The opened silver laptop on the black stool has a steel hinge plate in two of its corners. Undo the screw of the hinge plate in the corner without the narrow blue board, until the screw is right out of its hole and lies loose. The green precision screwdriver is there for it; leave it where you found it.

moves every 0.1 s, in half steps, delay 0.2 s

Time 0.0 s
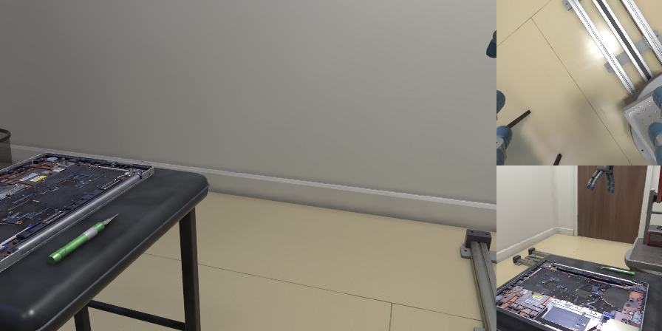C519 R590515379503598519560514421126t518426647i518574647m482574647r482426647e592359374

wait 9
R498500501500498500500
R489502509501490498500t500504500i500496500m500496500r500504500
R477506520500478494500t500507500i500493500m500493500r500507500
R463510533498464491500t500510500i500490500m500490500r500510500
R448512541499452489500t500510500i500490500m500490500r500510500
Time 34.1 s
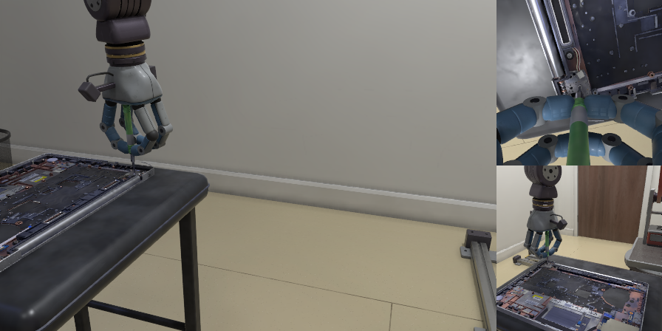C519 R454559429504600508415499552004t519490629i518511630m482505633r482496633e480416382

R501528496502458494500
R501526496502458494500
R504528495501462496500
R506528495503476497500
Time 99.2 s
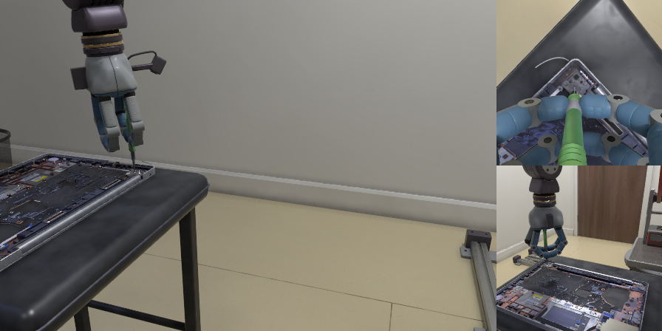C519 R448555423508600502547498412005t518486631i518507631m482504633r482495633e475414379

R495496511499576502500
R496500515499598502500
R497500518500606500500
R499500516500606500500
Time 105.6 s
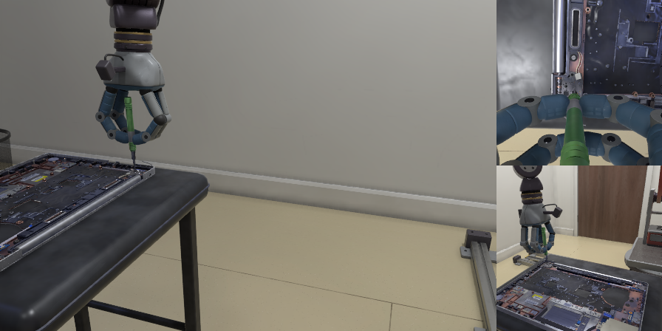C519 R451555430497600492401498510005t519486630i518507631m482504633r482495633e484419384

R488502490500406500500
R489502486502406501500
R491504487502406501500
R493502488500406500500
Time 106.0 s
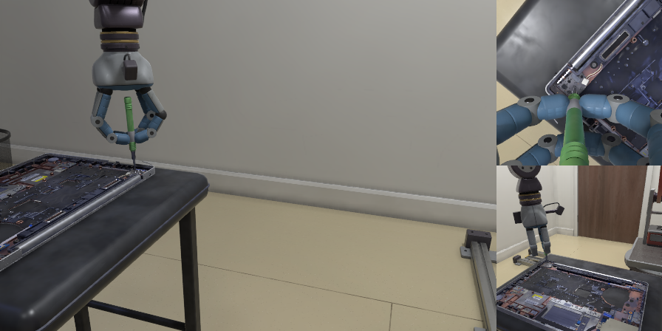C519 R449555428503600491418498442005t519486630i518507631m482504633r482495633e480421382

R496502484500406500500
R501502484502406501500
R503502484502404501500
R504502485500404500500
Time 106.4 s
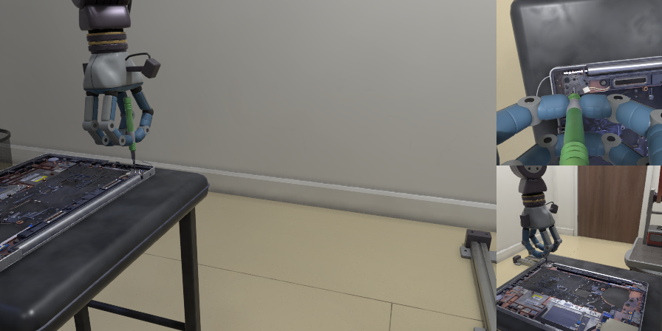C519 R448555426508600495475497403005t519486630i518507631m482504633r482495633e477419380

R506502487500418500500
R507502492502438501500
R504502495502462501500
R503502497500484500500
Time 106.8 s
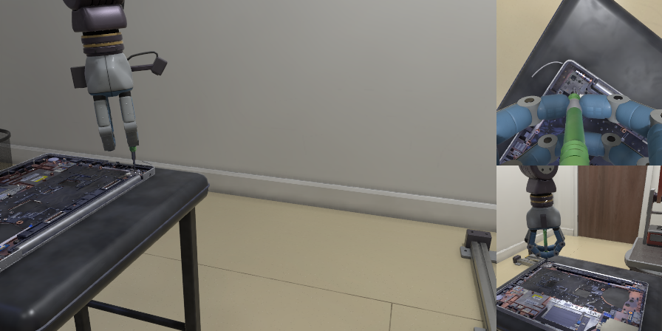C519 R449555423509600501539498408005t519486630i518507631m482504633r482495633e476415379

hold
hold
hold
R500498500
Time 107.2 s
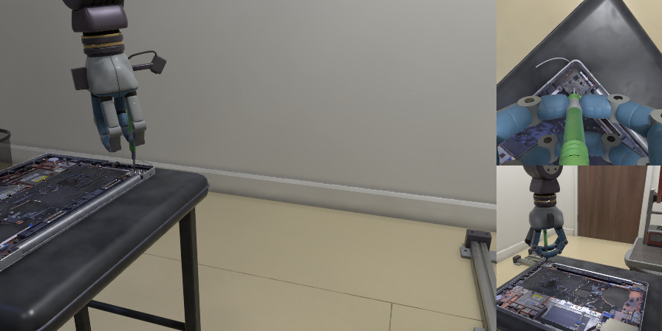C519 R449555423508600502550498414005t519486630i518507631m482504633r482495633e475414379

R500494500500506500500t499514492i501478484
R499494504500524500500
R496494507500548500500i501478483
R493498510500576500500
R494498513498596499500
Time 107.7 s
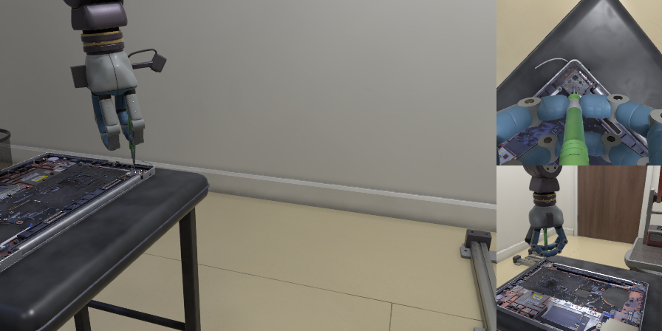C519 R449554423509600501539498408005t518486631i518507631m482504633r482495633e476414379

R497500516498606499500
R499498518500608500500
R504500516500608500500
R508500515500608500500
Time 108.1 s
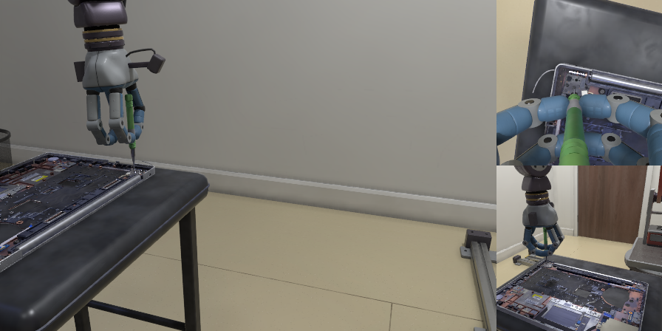C519 R448554426508600495469498405005t518486631i518507631m482504633r482495633e478418380

R511500514500608500500
R511500512499606502500
R514500510499608502500
R515500506498608499500
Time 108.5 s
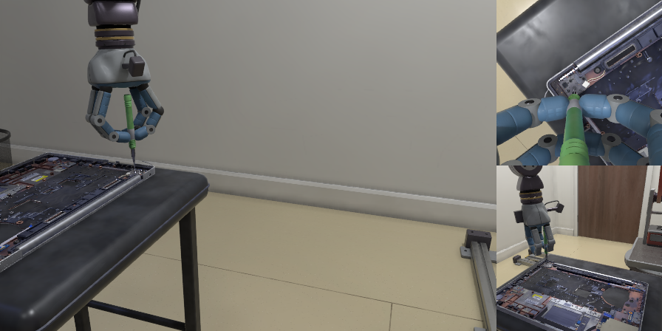C519 R449554429502600492410498457005t518486631i518507631m482504633r482495633e482419383

R516500503498608499500
R519500499500608500500
R518498497500608500500
R514500494498608499500
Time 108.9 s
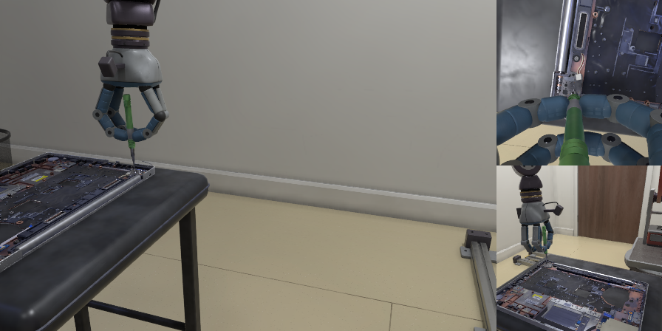C519 R453554430495600493407498536005t518486631i518507631m482504633r482495633e485415385

R514500489498608499500
R512500487500606500500
R508500486500604500500
R504500485498604499500
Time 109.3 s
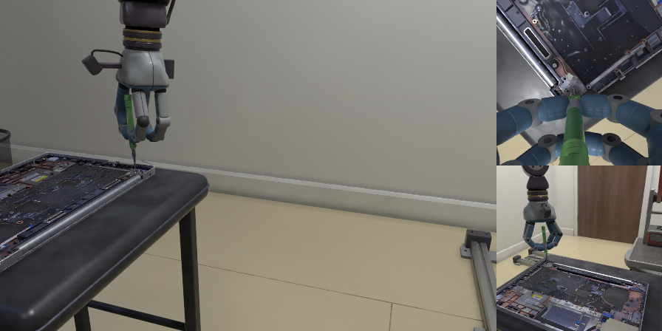C519 R455554428491600498462498593005t518486631i518507631m482504633r482495633e486410386

R500498485498598499500
R498500485501594498500
R496502486501592498500
R496500486500590500500
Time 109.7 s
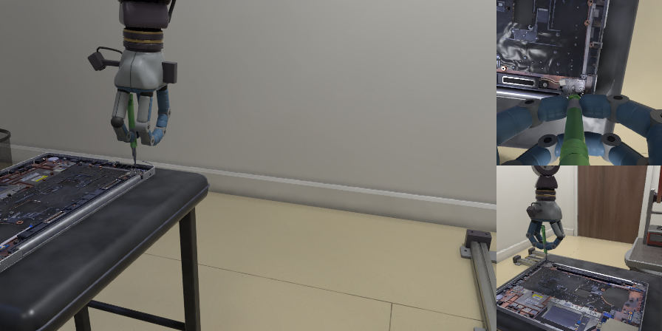C519 R456554425493600504536498593005t518486631i518507631m482504633r482495633e483407384

R493500488500590500500
R491500489500590500500
R488500492500590500500
R487500494500594500500
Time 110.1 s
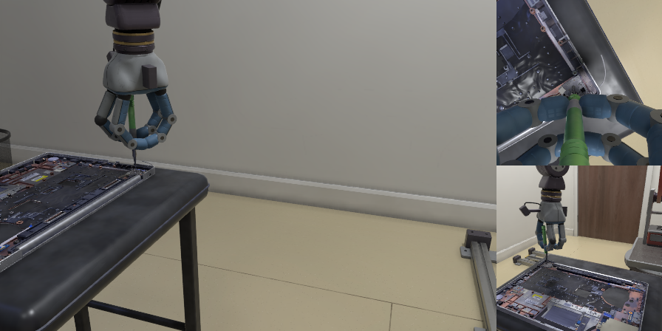C519 R455554422498600508586498550005t518486631i518507631m482504633r482495633e479407382

R485500496498600499500
R486500498498590499500
R490500499500572500500
R494500500500544500500
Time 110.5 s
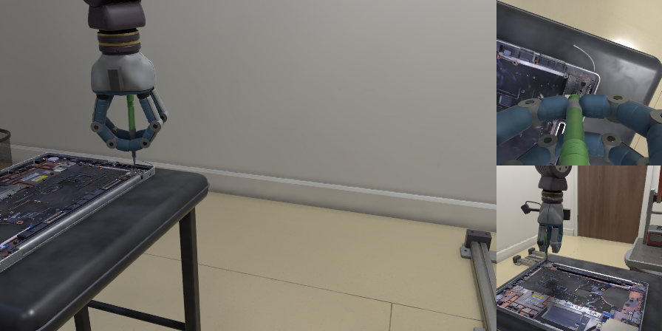C519 R452554421503600507598498482005t518486631i518507631m482504633r482495633e477409380

R496500499500518500500
hold
hold
hold
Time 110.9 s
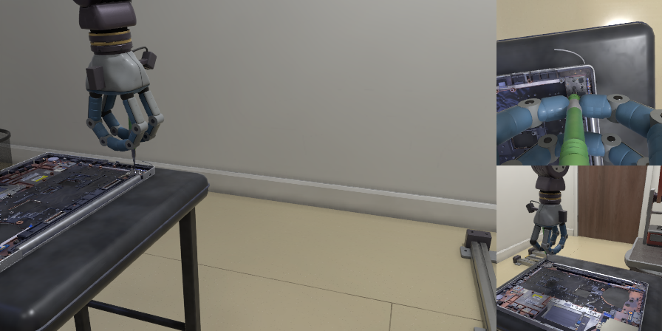C519 R451554421505600506590498456005t518486631i518507631m482504633r482495633e476409379

R501500502
hold
hold
R500502500
R500506500
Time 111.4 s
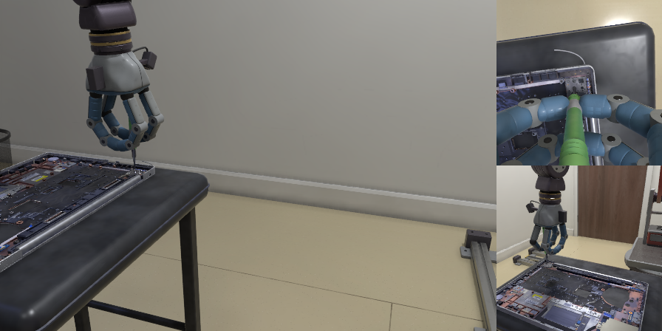C519 R451554421505600506590498456005t518486631i518507631m482504633r482495633e476410379

R500510500500498500500
R504508501500482500500
R506504500500462500500
R511504499500438500500
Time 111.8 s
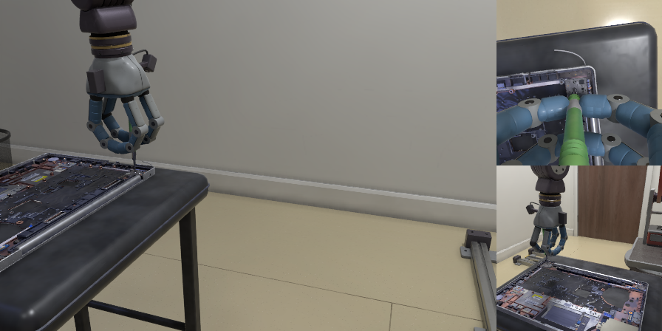C519 R451555422505600507592498461005t518486631i518507631m482504633r482495633e476411379

R515504500500418500500
R516504503500410500500
R515504506500408500500
R514504508500408500500
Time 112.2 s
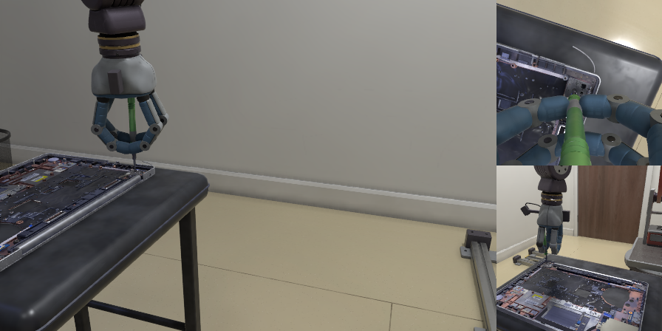C519 R454555422501600508599498515005t518486631i518507631m482504633r482495633e478409381

R512504510500408500500
R509504511500408500500
R507504510501410498500
R505504512501410498500
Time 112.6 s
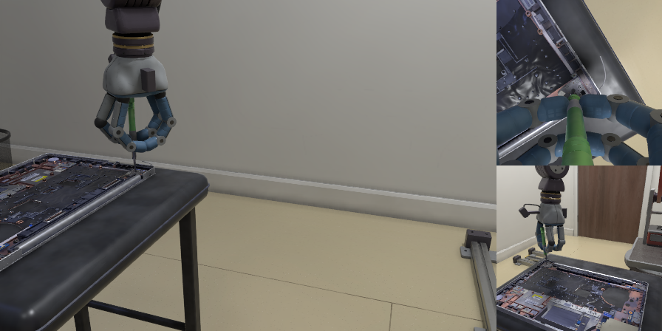C519 R456555424495600507567498574005t518486630i518507631m482504633r482495633e482408383

R504504514500408500500
R502502515500408500500
R498502514500412500500
R497504510500428500500
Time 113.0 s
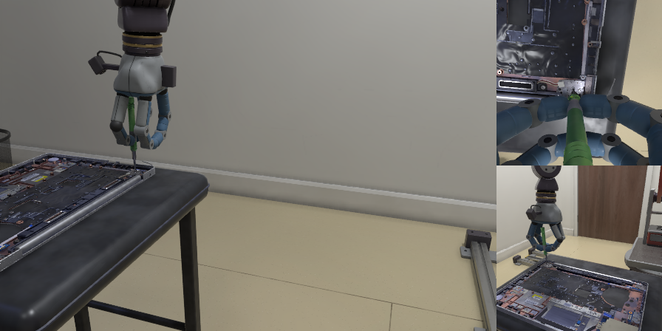C519 R456555427492600503506498600005t518486630i518507631m482504633r482495633e485410385

R498502508500448500500
R499502504500472500500
R499504502500490500500
hold
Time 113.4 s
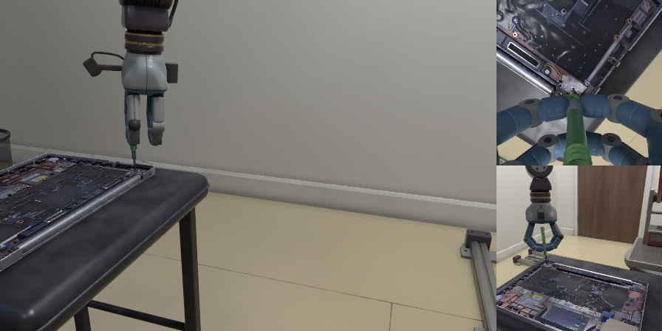C519 R456555428491600499466498594005t518486631i518507631m482504633r482495633e486412386

hold
R502486501t501513493i499479484m500476481r500524481
R502472499502500499500t501511494i499481486m500478483r500523483
R504466485507492492500i499482487m500479484r500521484
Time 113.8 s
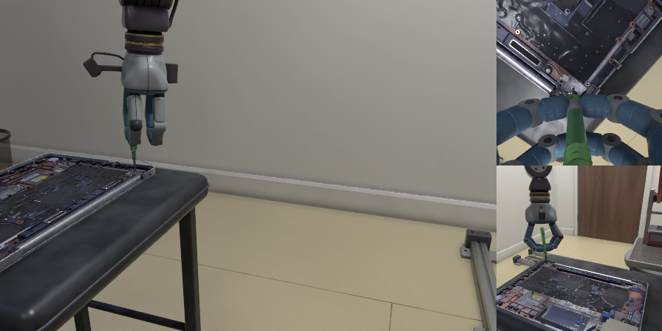C519 R456554428491600499465498594005t518486631i518507631m482504633r482495633e486411386

R506472466513484483500t500510495i499483488m500480486r500520485
R501476452518476482500t499509495i499484488m500481486
R495482446517474486500i499484489m500481487r500519486
R492486448514474489500i499485489m500482487
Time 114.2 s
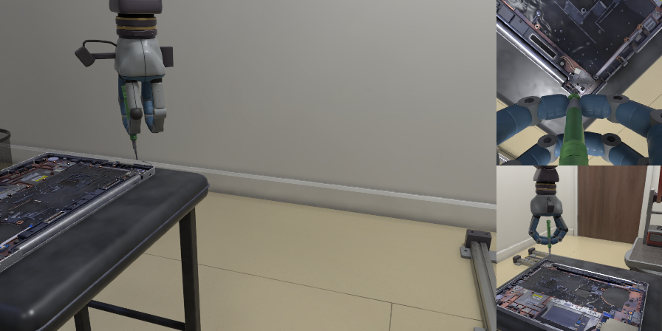C519 R457548422500600507455494589005t519486631i518507631m482504633r482495634e480401382

R496490451512476489500i499485489
R502496457508482488500t501508496i499485490r500518487
R506500464508486488500i499485490
R506500471509486490500i499486490m500482488
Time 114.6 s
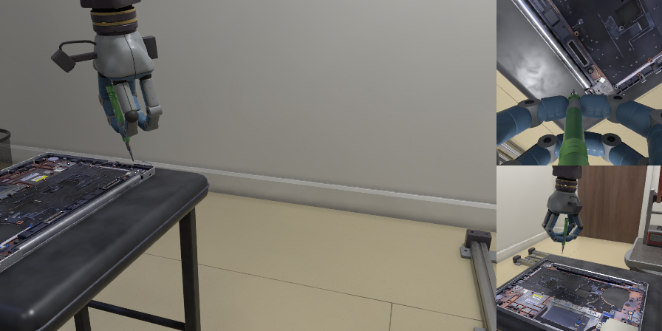C519 R456546412506599516440491579005t518486631i518507631m482505633r482495634e473395376

R502500471511484491500i499486490
R497500474510484493500
R491500472510484495500
R494502463510482495500
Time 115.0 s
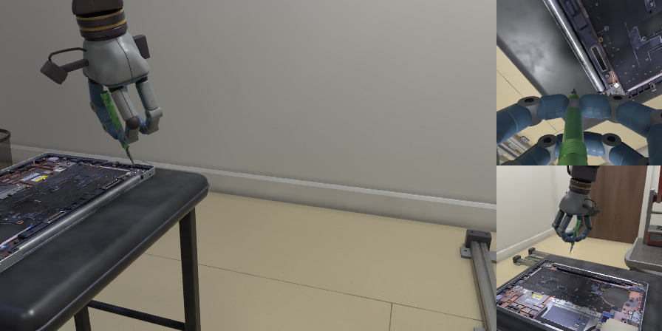C519 R456546406510597524430490571005t519486631i518507631m482505633r482495634e468394371

R494506450513476491500
R496514436518468487500
R497520426523462484500
R496528428523464486500
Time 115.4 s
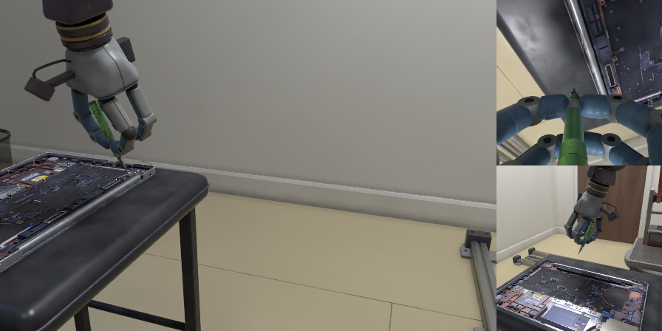C519 R455547396511593535418489556005t519486631i518507631m482505633r482495634e460395362

R495534440520470489500
R497536462512480493500
R499530483
R501518496502498499500
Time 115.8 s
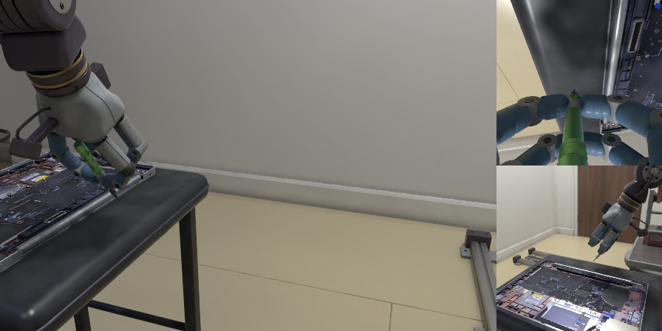C519 R454554384509586550407490535005t519486631i518507631m482505633r482495634e450405350

R500506500
hold
hold
R500506494495498503500m500483489r500517488
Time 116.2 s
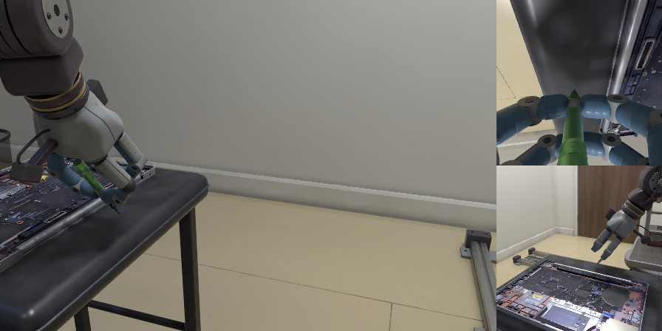C519 R454556383509586551406490534005t519486631i518507631m482505633r482495634e450407349

R499514489491498504500t499507496i500487491m500484489
R498518487489498503500t499507497i500488492m500485490r500516490
R494518486489498503500t500506497r500515490
R493516488491500504500i500489492m500486490
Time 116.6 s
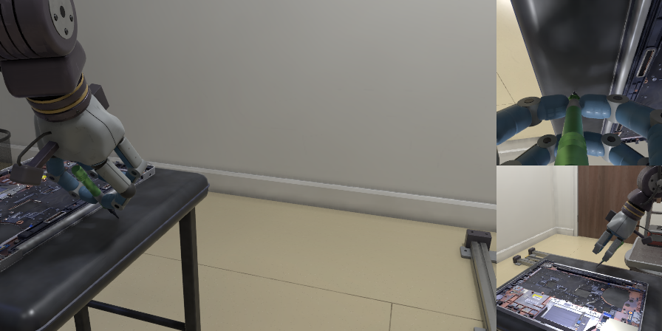C519 R453558381507588546406490533005t518486631i518507631m482505633r482495634e450408350

R496516493491500504500i500489493m500486491
R497510497
Ri500490493
hold
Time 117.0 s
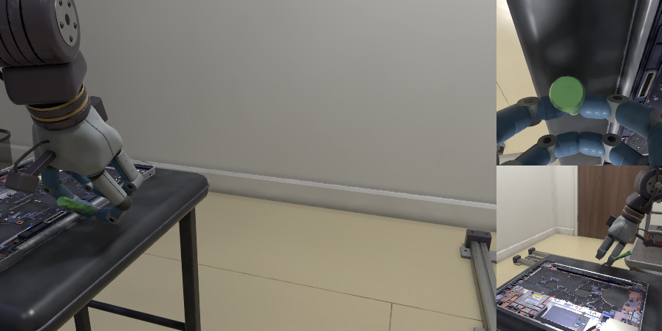C519 R452561379505591541406490533005t519485631i518507630m482505633r482495634e451410351

hold
R499510498495500503500
R497520495491500504500
R496526493
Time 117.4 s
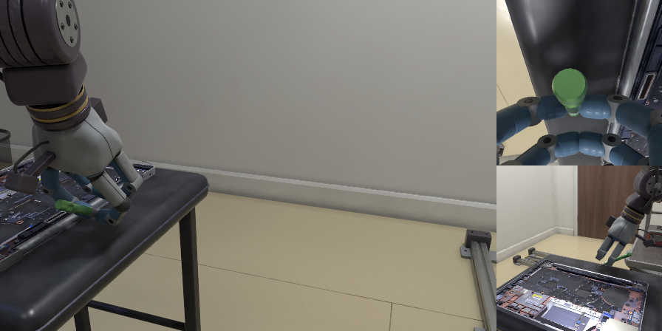C519 R452562379505592540406490534006t519485631i518507630m482505633r482495634e451410352

R495522494
R497512495509500498500i500491495r500514491
R499502498516502494500
R499500498514500496500
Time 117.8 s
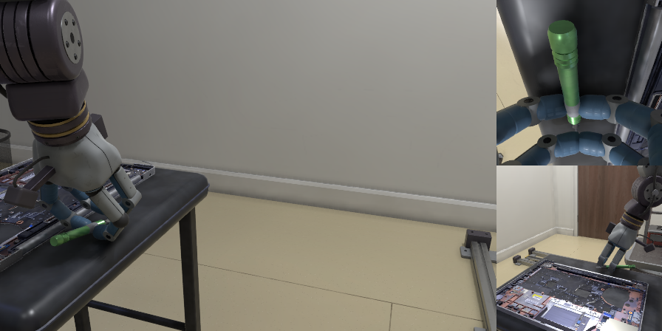C519 R451566378504592539406490534005t519486631i518506629m482505633r482495634e451414351

R500498500
hold
hold
R499500498507502496500
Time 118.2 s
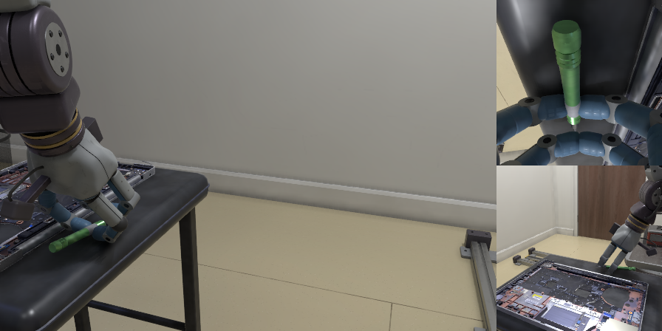C519 R451566378506589545406490533003t519486631i518506629m482505633r482495634e449416348

R501500498514502494500
R499500498517502492500i501493497
R501500498516502494500
R501500498509502496500
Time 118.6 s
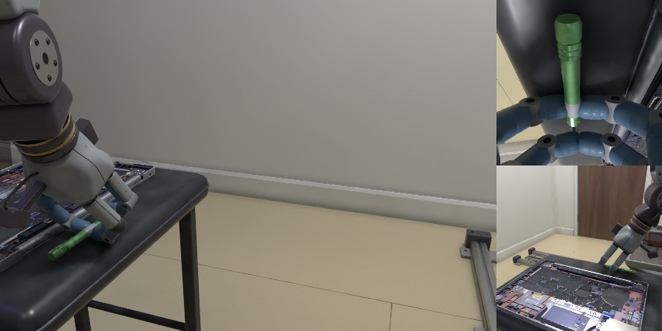C519 R451566378510585552406491534002t519487630i518505629m482505633r482495634e447418343

hold
hold
hold
Rt500502499i500496498m500493496r500508496
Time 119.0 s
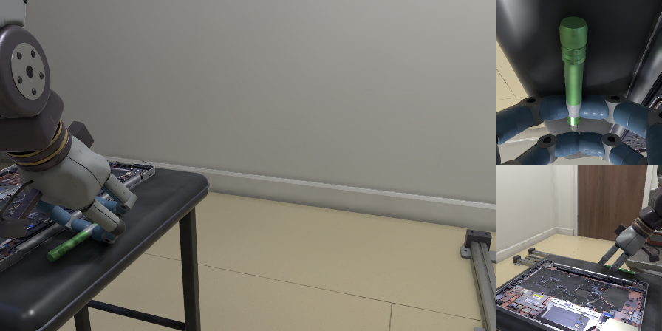C519 R451566378512583555406491534002t519487630i518506630m482505633r482495634e446419341

R502502499t500501500i500499500m500499500r500501500
R505502497t500500499i500499499m500501500r500499500
R505502497t500499500i500499499
Rm500500499r500500499
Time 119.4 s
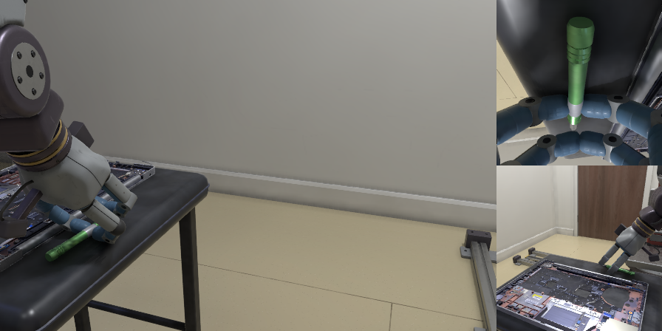C519 R452566377512583555406491534006t519487630i518509632m482506634r482493635e446419341

R502502501t500499500i500499498m500500499r500499499
Rt500495500i500503498m500504499r500496499
Rt500492500i500507498m500508498r500492498
Rt500492501i500508499m500509498r500492498
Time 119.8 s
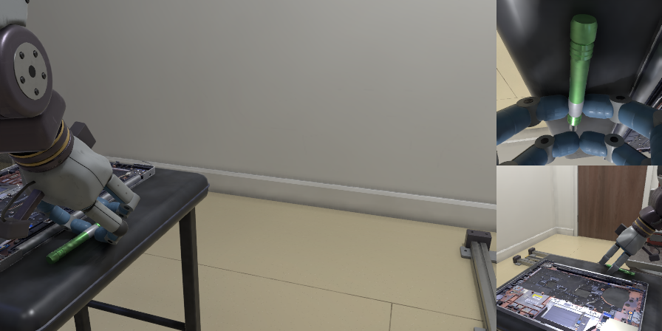C519 R452566377512583555406491534009t519485629i518510631m482508633r482492634e446419341

Rt500493502i500505500r500494498
R500498500i500501501m500503499
R499484496r500499499
R500470494t499498502
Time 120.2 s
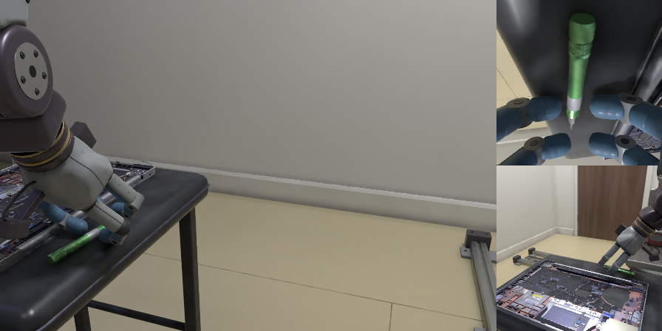C519 R452566377512583555406491534023t519477630i518517630m482516631r482484631e446419341

R502458507502502494500t500503501
R507456527501504490500t500505500
R513472550496508484500t500506499
R515490569494510479500t500505499
